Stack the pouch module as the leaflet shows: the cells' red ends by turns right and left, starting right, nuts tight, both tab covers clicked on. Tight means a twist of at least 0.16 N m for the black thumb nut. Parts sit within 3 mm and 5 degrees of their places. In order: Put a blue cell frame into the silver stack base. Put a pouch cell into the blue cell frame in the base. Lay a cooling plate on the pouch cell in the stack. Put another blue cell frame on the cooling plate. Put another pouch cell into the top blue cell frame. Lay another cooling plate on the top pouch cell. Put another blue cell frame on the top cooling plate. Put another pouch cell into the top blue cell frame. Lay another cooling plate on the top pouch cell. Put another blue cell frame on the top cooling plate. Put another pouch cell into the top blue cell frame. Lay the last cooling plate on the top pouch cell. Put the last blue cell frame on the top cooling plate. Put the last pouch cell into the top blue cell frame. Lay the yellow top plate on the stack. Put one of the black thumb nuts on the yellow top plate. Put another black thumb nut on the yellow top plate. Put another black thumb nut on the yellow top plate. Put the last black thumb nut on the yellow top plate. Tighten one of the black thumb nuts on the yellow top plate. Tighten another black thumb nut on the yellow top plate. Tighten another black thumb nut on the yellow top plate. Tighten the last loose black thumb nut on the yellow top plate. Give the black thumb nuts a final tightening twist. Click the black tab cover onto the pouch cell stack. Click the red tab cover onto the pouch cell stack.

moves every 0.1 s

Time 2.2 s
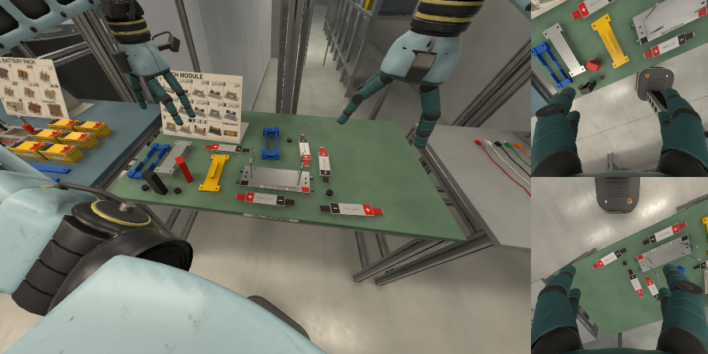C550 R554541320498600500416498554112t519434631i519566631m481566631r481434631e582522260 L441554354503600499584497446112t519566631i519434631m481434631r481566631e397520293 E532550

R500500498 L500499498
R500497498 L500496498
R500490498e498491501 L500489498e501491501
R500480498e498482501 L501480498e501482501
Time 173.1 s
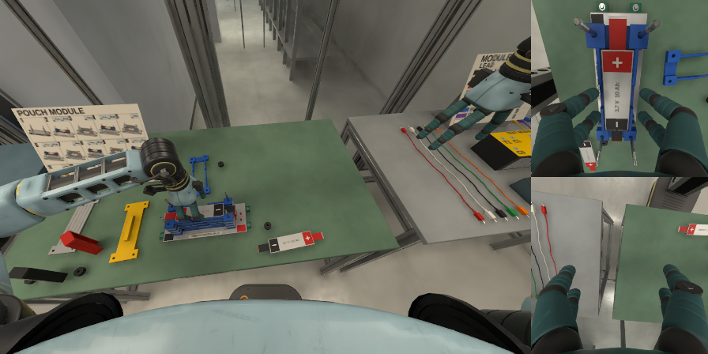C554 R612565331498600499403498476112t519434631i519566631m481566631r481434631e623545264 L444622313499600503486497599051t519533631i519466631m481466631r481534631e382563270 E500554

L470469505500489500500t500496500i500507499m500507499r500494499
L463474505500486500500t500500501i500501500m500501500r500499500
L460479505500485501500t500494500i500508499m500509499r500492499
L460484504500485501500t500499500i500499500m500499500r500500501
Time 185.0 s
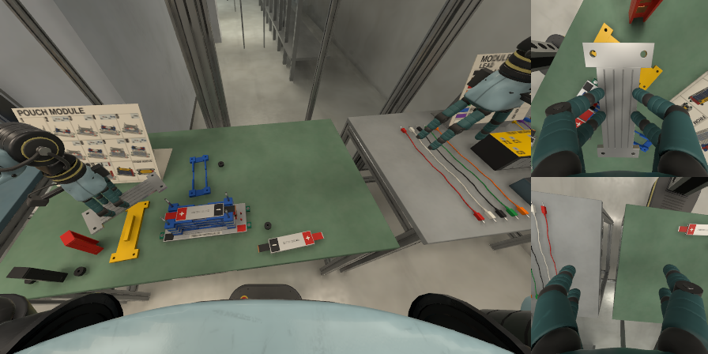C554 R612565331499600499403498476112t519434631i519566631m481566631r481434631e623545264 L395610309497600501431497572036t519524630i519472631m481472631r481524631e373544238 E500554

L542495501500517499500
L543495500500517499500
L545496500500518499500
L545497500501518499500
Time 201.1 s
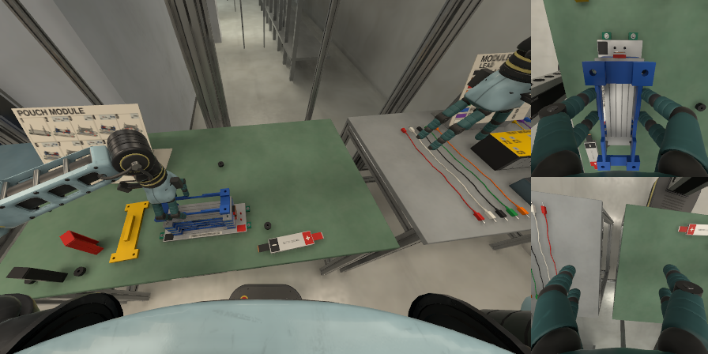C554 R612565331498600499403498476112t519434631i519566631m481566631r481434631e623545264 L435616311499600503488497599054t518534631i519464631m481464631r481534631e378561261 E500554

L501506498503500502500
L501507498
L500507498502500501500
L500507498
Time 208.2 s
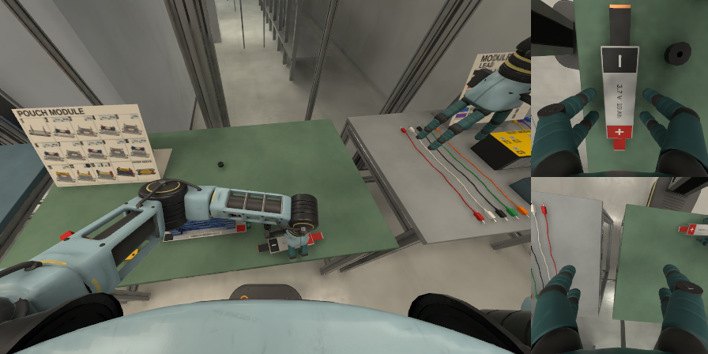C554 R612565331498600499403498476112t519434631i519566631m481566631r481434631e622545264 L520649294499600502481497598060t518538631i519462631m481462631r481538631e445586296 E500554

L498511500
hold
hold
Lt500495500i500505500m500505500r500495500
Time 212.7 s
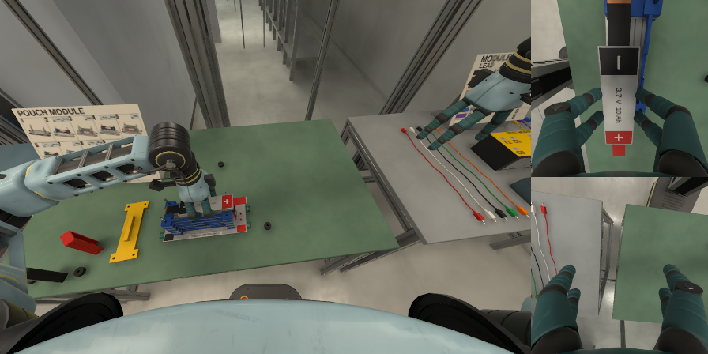C554 R612565330498600499403498476112t519434631i519566631m481566631r481434631e623545264 L455611310500600503487498599040t518527631i519471631m481471631r481528631e386561278 E500554

L466514507
L476522506501501501500
L486525505
L493519502
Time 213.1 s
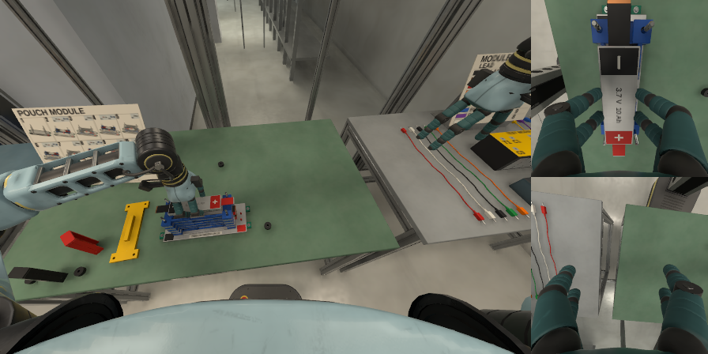C554 R612565331498600499403498476112t519434631i519566631m481566631r481434631e623545264 L447617312500600503488497599040t518527631i519471631m481471631r481528631e382561272 E500554

hold
L499503499500500500500
hold
hold
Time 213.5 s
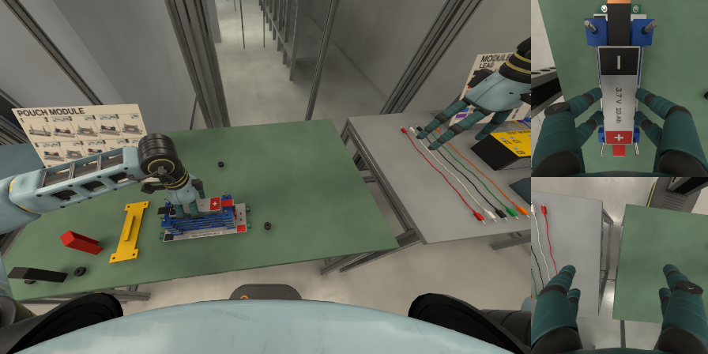C554 R612565331498600499403498476112t519434631i519566631m481566631r481434631e623545264 L446620312499600503489497599040t518527631i519471631m481471631r481528631e382561271 E500554

hold
L500500499
L499502499
L499504499
L499505499
L500505499
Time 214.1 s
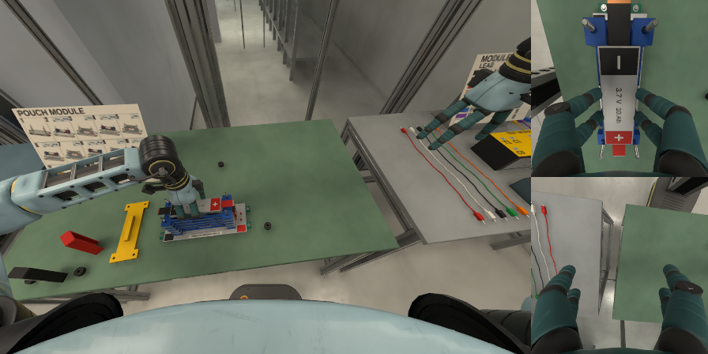C554 R612565331498600499403498476112t519434631i519566631m481566631r481434631e623545264 L446621313499600503488497599040t518527631i519471631m481471631r481528631e382562271 E500554

L500505499
L500505499
L500505499
L500504499
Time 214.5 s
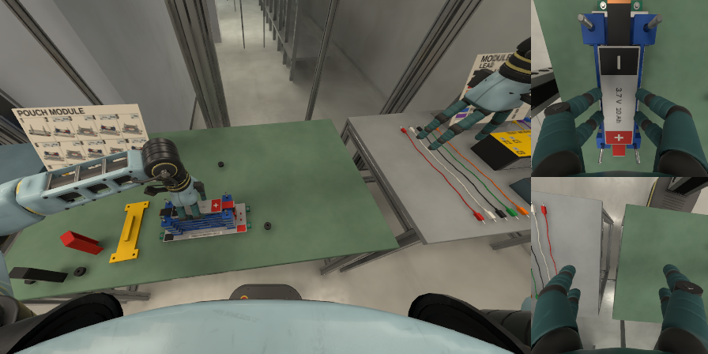C554 R612565331498600499403498476112t519434631i519566631m481566631r481434631e623545264 L446623313499600503489497599040t518527631i519471631m481471631r481528631e382562271 E500554

hold
L500499499
hold
hold
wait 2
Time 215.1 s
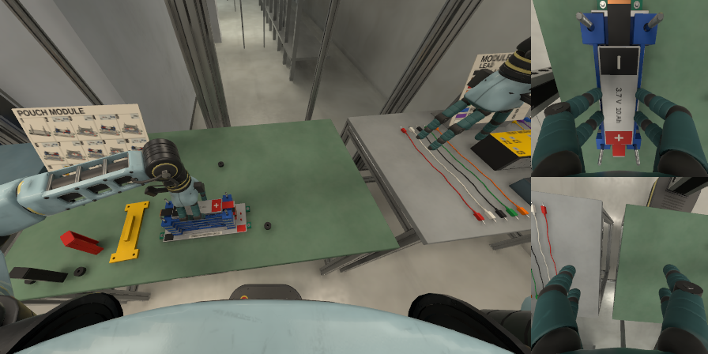C554 R612565331498600499403498476112t519434631i519566631m481566631r481434631e623545264 L446623313500600503488497599040t518527631i519471631m481471631r481528631e383563271 E500554

hold
Lt500490497i500516496m500515496r500485496
Lt500497499i500505499m500505499r500495499
Lt500501500i500499500m500499500r500501500
Lt500503500i500497500m500497500r500503500
Lt500505500i500495500m500495500r500505500
Lt500508500i500493500m500493500r500508500
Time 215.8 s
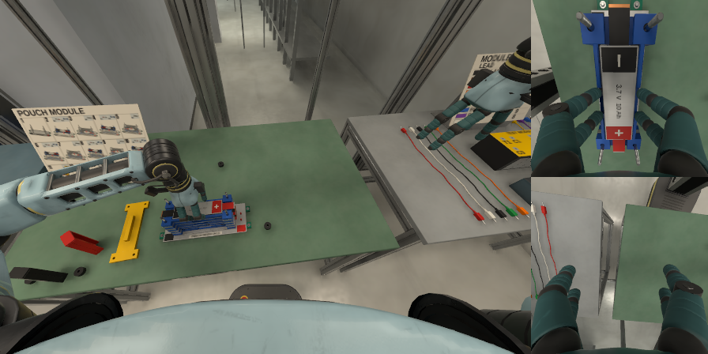C554 R612565331498600499403498476112t519434631i519566631m481566631r481434631e623545264 L446623313499600503489497599047t518531631i519468631m481468631r481531631e383563271 E500554

Lt500506500i500495500m500495500r500506500
Li500498500
hold
hold
L497486499500502500500t500488500i500512500m500512500r500488500
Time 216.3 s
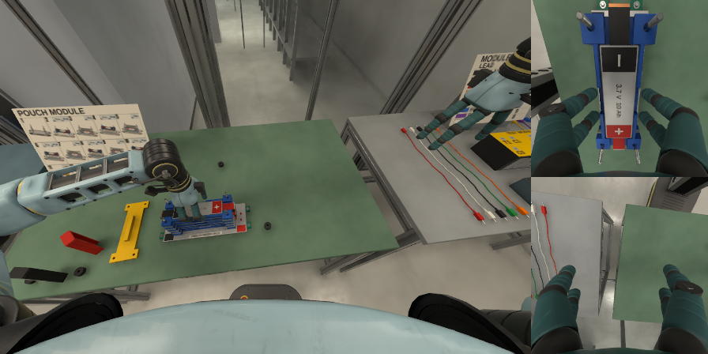C554 R612565331498600499403498476112t519434631i519566631m481566631r481434631e623545264 L446623313499600503489497599057t518537631i519463631m481463631r481536631e383563272 E500554

L493472500500505500500
L485467499500510500500t500488500i500512500m500512500r500488500
L476471498500515500500t500498500i500504499m500504499r500496499
L467478498500520500500t500494499i500510498m500510498r500490498
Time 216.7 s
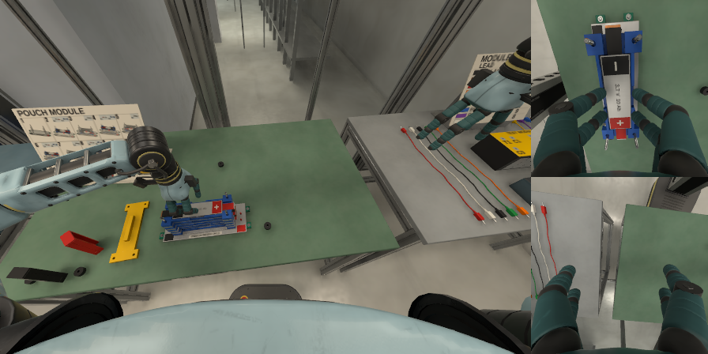C554 R612565331498600499403498476112t519434631i519566631m481566631r481434631e623545264 L442614313500600503498497600032t518524631i519475631m481475631r481524631e380559269 E500554

L462484498500524500500t500498499i500504499m500504499r500497499
L461490498500525500500t500493499i500510498m500510498r500490498
L461494498500525500500t500499500i500502500m500502500r500498500
L462497497500525501500t500495499i500508498m500508498r500491498
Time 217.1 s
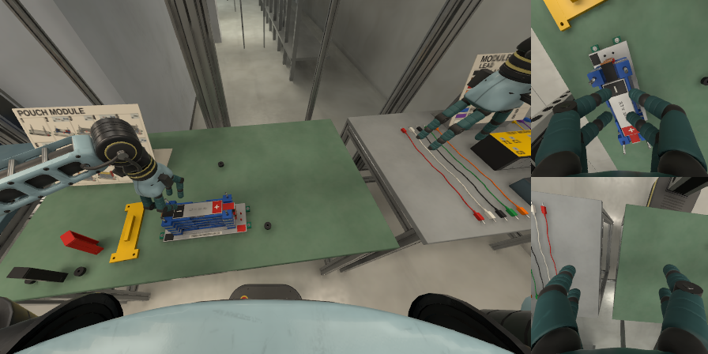C554 R612565331498600499403498476112t519434631i519566631m481566631r481434631e623545264 L430610313501600503525497597020t518519630i519483629m481483629r481517629e376554259 E500554

L462499497500525501500t500503502i500495502m500495502r500505502
L463499497500525501500
L462500497500525500500t500504501
L462501498500525500500
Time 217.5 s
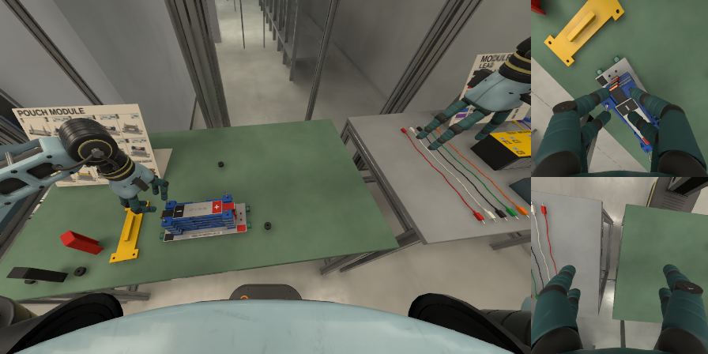C554 R612565331498600499403498476112t519434631i519566631m481566631r481434631e623545264 L418610313501600503551497586026t518522631i519479631m481479631r481520631e373551250 E500554

L463504498500525500500
L464509498500524501500
L466514498500522501500
L467519497501521501500
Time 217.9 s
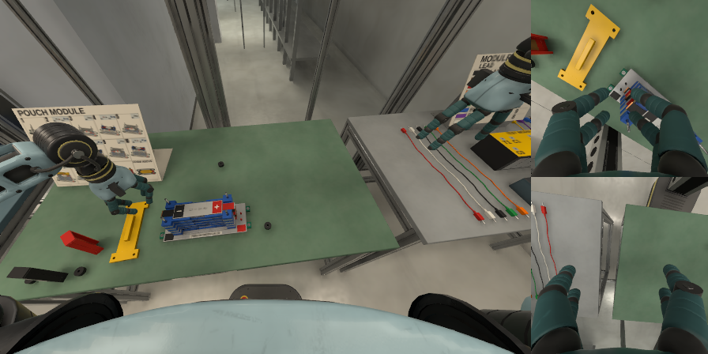C554 R612565331498600499403498476112t519434631i519566631m481566631r481434631e623545264 L407613313502600502572497569027t518522631i519478631m481478631r481522631e373548244 E500554

L467523496501520501500
L468525496500520500500
L468526497500520500500
L468526498500520500500
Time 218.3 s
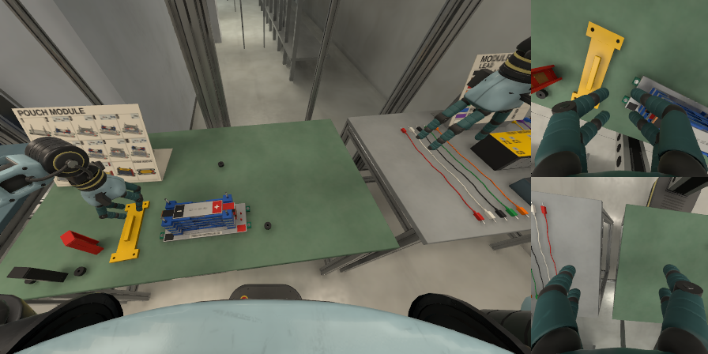C554 R612565331498600499403498476112t519434631i519566631m481566631r481434631e623545264 L397621312503600501586497551027t518522631i519478631m481478631r481522631e372547240 E500554

L467526498501520501500
L467526499501521501500
L469526498501520501500
L473527498501517501500
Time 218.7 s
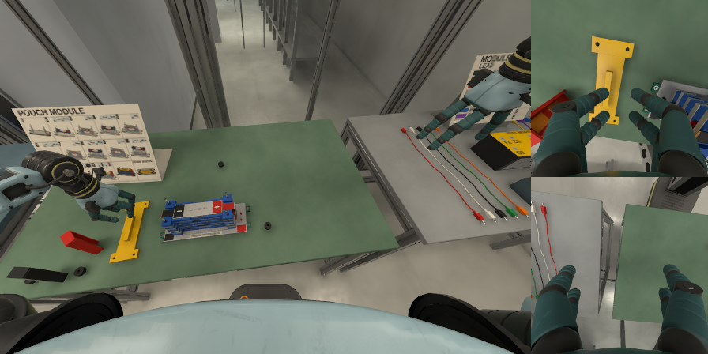C554 R612565331498600499403498476112t519434631i519566631m481566631r481434631e623545264 L387629312503600501596497529027t518522631i519478631m481478631r481522631e372548240 E500554

L479527497500513501500
L487520498501508500500
hold
hold
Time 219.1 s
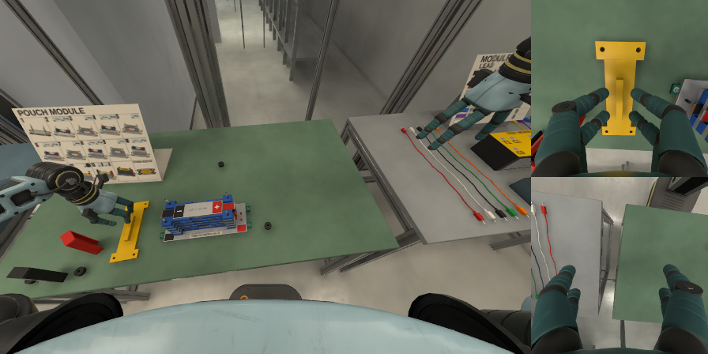C554 R613565331498600499403498476112t519434631i519566631m481566631r481434631e623545264 L381637312503600501598497518027t518522631i519478631m481478631r481522631e373549241 E500554

hold
L500500499500500501500
hold
hold
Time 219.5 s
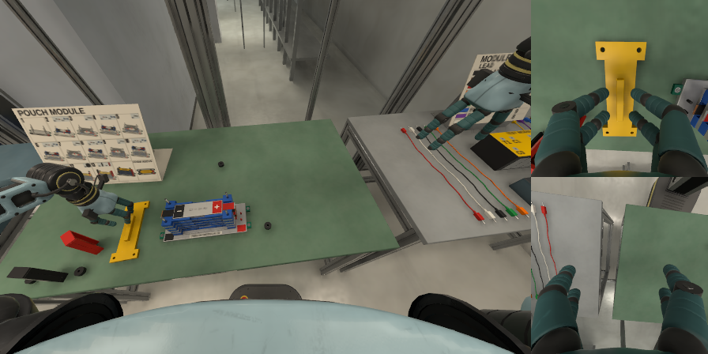C554 R612565331498600499403498476112t519434631i519566631m481566631r481434631e623545264 L381637312502600501598498518027t518522631i519478631m481478631r481522631e372549241 E500554

hold
L501506498
L502514498
L502522497
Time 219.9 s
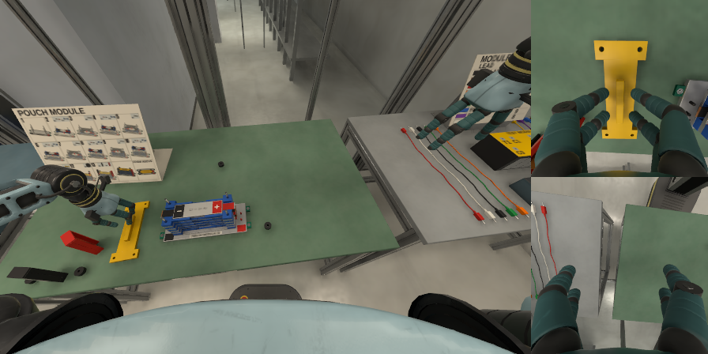C554 R612565331498600499403498476112t519434631i519566631m481566631r481434631e623545264 L381640312502600501598498518027t518522631i519478631m481478631r481522631e373549242 E500554

L501526498
L500524499
L500520499
L500512499
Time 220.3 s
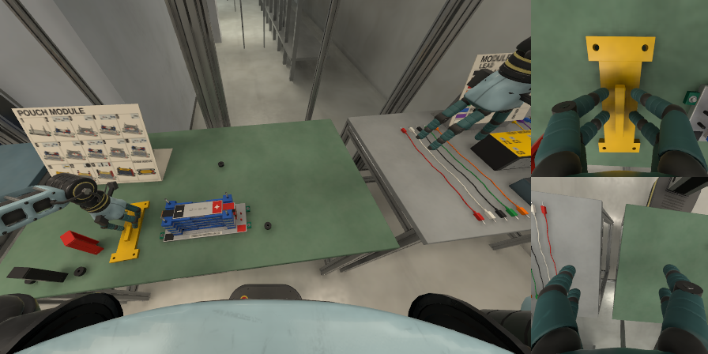C554 R612565331498600499403498476112t519434631i519566631m481566631r481434631e623545264 L382647311502600501598498518027t518522631i519478631m481478631r481522631e373552244 E500554

hold
hold
Lt500495500i500505500m500505500r500495500
hold
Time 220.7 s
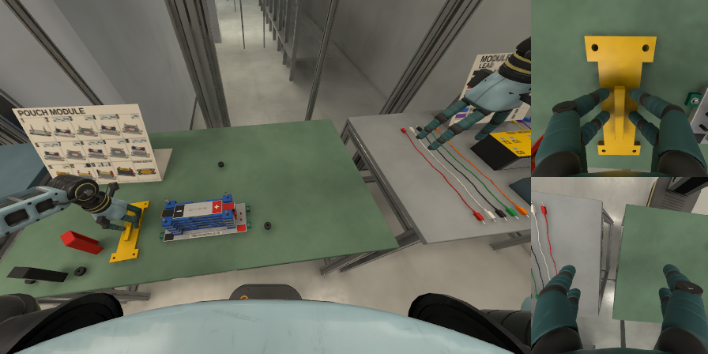C554 R612565331498600499403498476112t519434631i519566631m481566631r481434631e623545264 L381648312502600501598498518023t518520631i519480631m481480631r481520631e373552245 E500554

Lt500495500i500505500m500506500r500495500
Lt500495500i500505500m500506500r500495500
Lt500495500i500505500m500505500r500495500
Lt500495500i500505500m500506500r500495500
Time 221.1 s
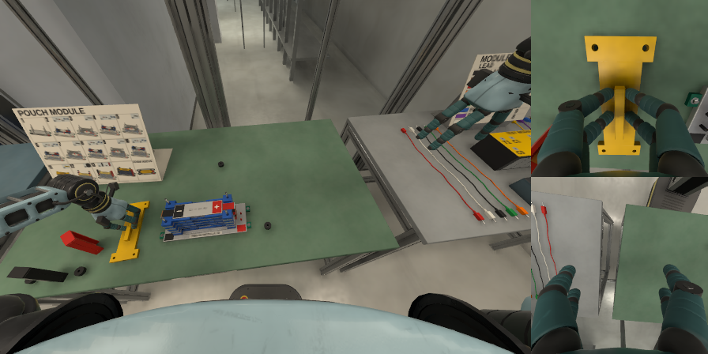C554 R612565331498600499403498476112t519434631i519566631m481566631r481434631e623545264 L381648312502600501598498518012t518514631i519486631m481485631r481515631e373552245 E500554

Lt500501500i500505500m500506500r500495500
Lt500501500i500501500m500501500r500497500
Lt500492497i500512495m500512495r500488495
Lt500483493i500523488m500523488r500477488
Lt500479489i500531481m500531481r500469481
Lr500470482
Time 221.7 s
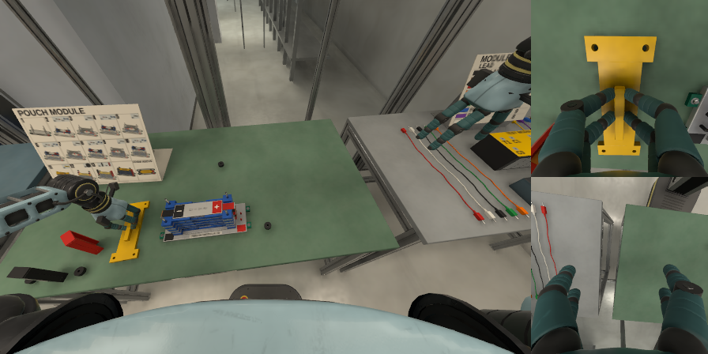C554 R612565331498600499403498476112t519434631i519566631m481566631r481434631e623545264 L381648312502600501598498518007t518512630i519488631m481488631r481512630e373552245 E500554

Lr500471483
Li500529483m500529483
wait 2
L501486499500499499500
L504473499500497499500
L508463499500494500500
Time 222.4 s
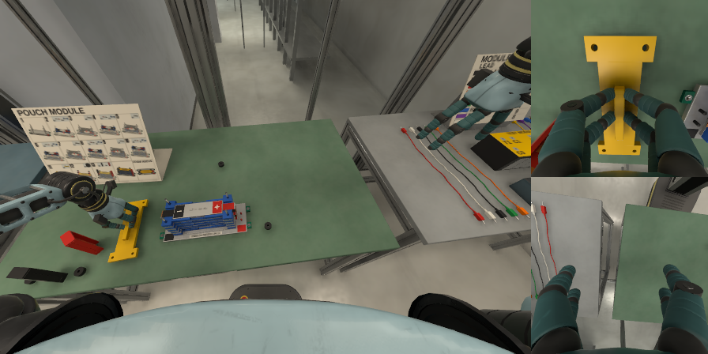C554 R613565331499600499403498476112t519434631i519566631m481566631r481434631e623545264 L382644311503600501598497520007t518512630i519488631m481488631r481512630e373551243 E500554

L514460498500491500500
L519461498500488500500
L522461499500486500500
L522462499500484500500
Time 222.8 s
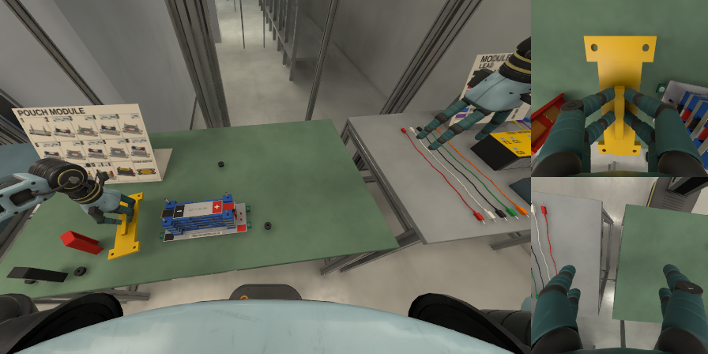C554 R613565331499600499403498476112t519434631i519566631m481566631r481434631e623545264 L388631311502600502595497532007t518512630i519488631m481488631r481512630e373548240 E500554

L522462498500484500500
L521462499500484500500
L521463500499485500500
L522463500499485500500
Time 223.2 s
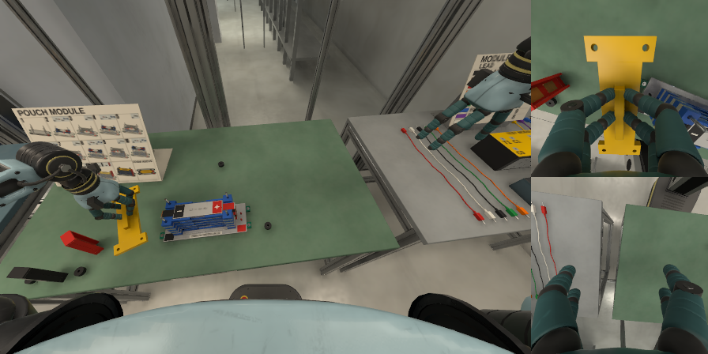C554 R613565331499600499403498476112t519434631i519566631m481566631r481434631e623545264 L394619311501600502587498549007t518512630i519488631m481488631r481512630e373546238 E500554

L523464500499484499500
L525467500500482499500
L527473501500480500500
L530482500500478500500
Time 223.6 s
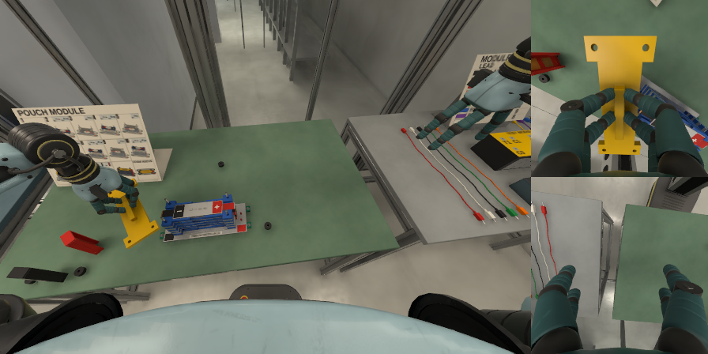C554 R612565331499600499403498476112t519434631i519566631m481566631r481434631e623545264 L402610311501600502576498566007t518512630i519488631m481488631r481512630e373546239 E500554

L533490500500477500500
L536495500500476500500
L538497501500475499500
L538497501500474499500
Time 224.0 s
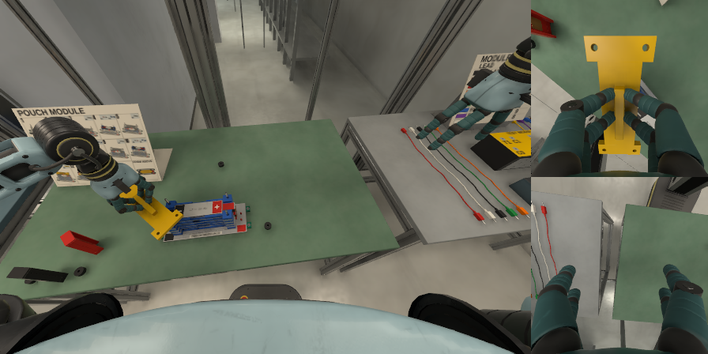C554 R612565331499600499403498476112t519434631i519566631m481566631r481434631e623545264 L413608312500600503555498584007t518512630i519488631m481488631r481512630e373549245 E500554

L537496501500474499500
L536496500500474500500e505509528
L536496500500474500500e506506529
L536496500500474500500e508506530
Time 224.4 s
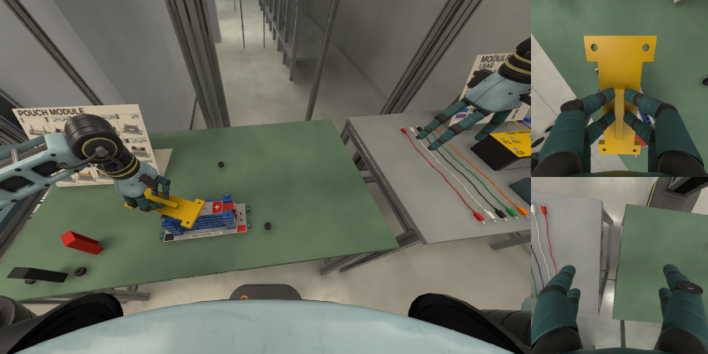C554 R613565331499600499403498476112t519434631i519566631m481566631r481434631e623545264 L425608312499600503528498596007t518512630i519488631m481488631r481512630e374552254 E500554

L537497500500474499500e509508530
L537497500500474499500e511512530
L536499500500475499500e512510530
L530504500500479499500e512509526
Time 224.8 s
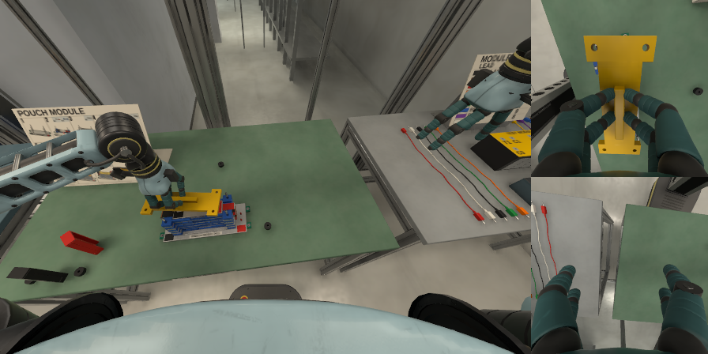C554 R612565331499600499403498476112t519434631i519566631m481566631r481434631e623545264 L437607312499600502499498600007t518512630i519488631m481488631r481512630e377555263 E500554

L522509500500485500500e509509519
L513509499500491500500
hold
L501501499500498499500
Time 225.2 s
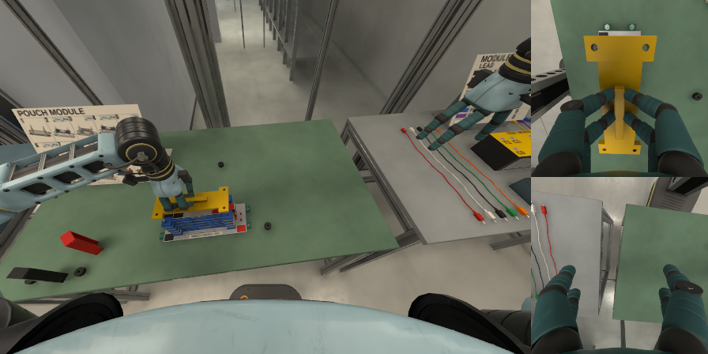C554 R612566330498600499403498476112t519434631i519566631m481566631r481434631e623545264 L441610312498600502489498599007t518512630i519488631m481488631r481512630e380558268 E500554

hold
hold
hold
L500499499500500499500
L500500499499501498500
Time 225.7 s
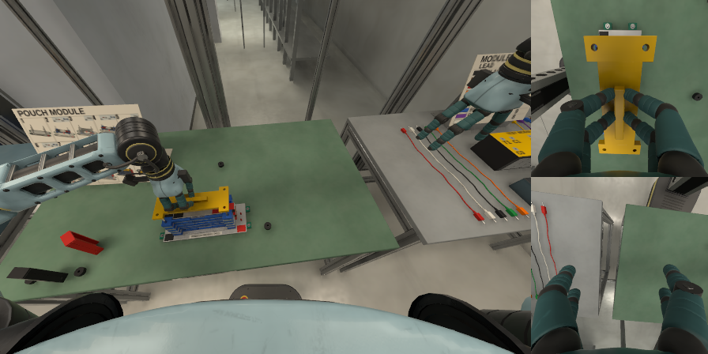C554 R612566331498600499403498476112t519434631i519566631m481566631r481434631e623545264 L441610312499600502488498599007t518512630i519488631m481488631r481512630e380558268 E500554

L501502498499501497500
L501504498
L501505498
L500504499
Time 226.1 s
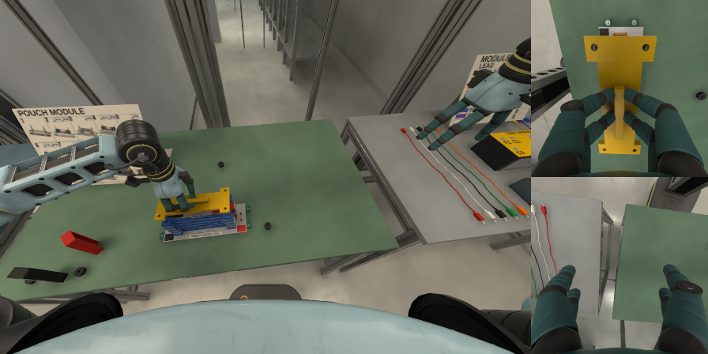C554 R612566331498600499403498476112t519434631i519566631m481566631r481434631e623545264 L442612312501600501489499599007t518512630i519488631m481488631r481512630e380558268 E500554

L499503499
L499503499
L500504498501500500500
L501505497502500501500
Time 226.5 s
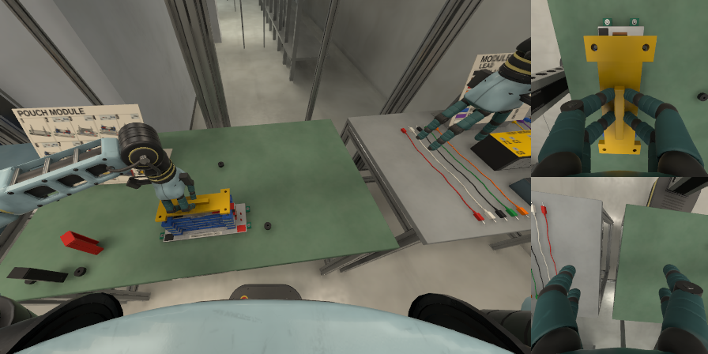C554 R612566331498600499403498476112t519434631i519566631m481566631r481434631e623545264 L441614312501600501489499599007t518512630i519488631m481488631r481512630e380558267 E500554

L501505497503500502500
L501505497503500502500
L501505498503500502500
L501506498
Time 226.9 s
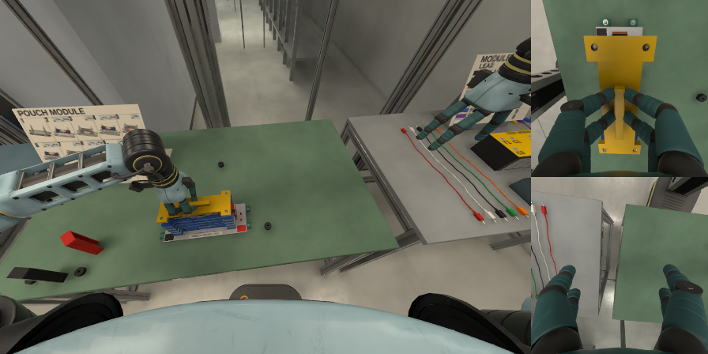C554 R612566331498600499403498476112t519434631i519566631m481566631r481434631e623545264 L442616312498600504489495599007t518512630i519488631m481488631r481512630e380559267 E500554

L501506498
L502507498
L501507498
L501506498t500482491i500530482m500530482
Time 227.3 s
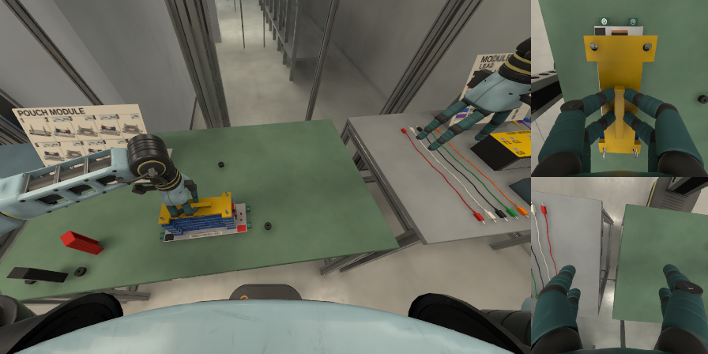C554 R613566330499600499403498476112t519434631i519566631m481566631r481434631e623545264 L442619311498600505489495599007t518512630i519488631m481488631r481512630e380560268 E500554

L501505498
L501504498
L500498499
L501496498
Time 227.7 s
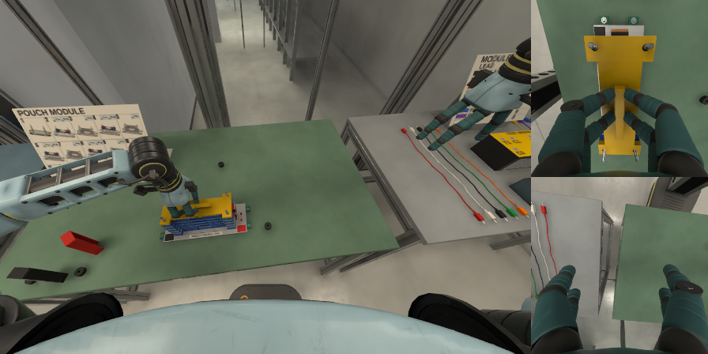C554 R613565330499600499403498476112t519434631i519566631m481566631r481434631e623545264 L442620311498600505489495599007t518512630i519488631m481488631r481512630e380560267 E500554

hold
hold
hold
hold
L500501499498500498500
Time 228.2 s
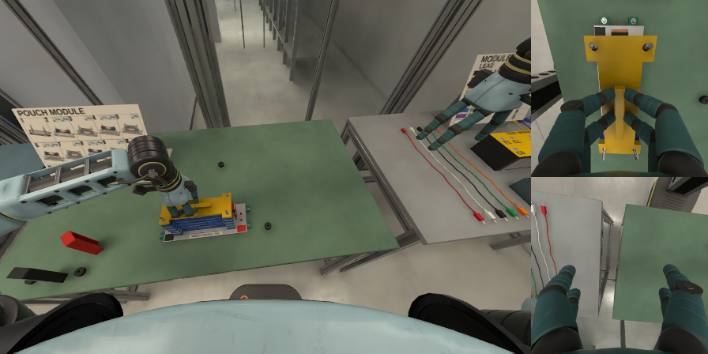C554 R613565330499600499403498476112t519434631i519566631m481566631r481434631e623545264 L442619311498600505489495599007t518512630i519488631m481488631r481512630e380560267 E500554

L499504500496500497500t500486494i500524487m500523488r500477488
L499504500496500497500t500495498i500508497m500508497r500492497
Lt500501500i500499500m500499500r500501500
Lt500503500i500497500m500497500r500503500
